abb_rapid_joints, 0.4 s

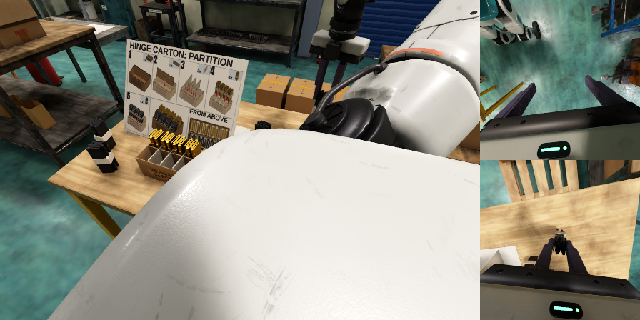R joints 41 134 -80 83 -52 70 53, 68 -722 160, -1 0 -100, -95 32 1, 32. L joints -6 123 21 89 123 -102 10, 376 462 346, 0 0 -100, 0 100 0, 128. Torso joints 384. Base. Head -70 46. Camera 98 -76 504, 24 -65 -72, -94 -34 0
T_ROB_R: MoveAbsJ [41.1,134.0,-80.0,82.5,-52.5,69.9,53.4], vmax, fine, tool0;
T_ROB_R: g_MoveTo 31.8;
T_ROB_L: MoveAbsJ [-5.9,122.6,21.2,88.7,123.0,-102.5,10.4], vmax, fine, tool0;
T_ROB_L: g_MoveTo 128.0;
Set_torso [383.6];
Set_base [0.0,0.0,0.0];
Set_head [-69.9,46.0];

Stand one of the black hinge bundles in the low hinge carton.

T_ROB_R: MoveAbsJ [38.0,138.9,-71.6,81.8,-50.1,78.0,53.6], vmax, fine, tool0;
T_ROB_R: g_MoveTo 21.5;
T_ROB_L: MoveAbsJ [-5.9,122.5,21.1,88.6,123.0,-102.5,10.3], vmax, fine, tool0;
Set_base [0.2,0.0,0.0];
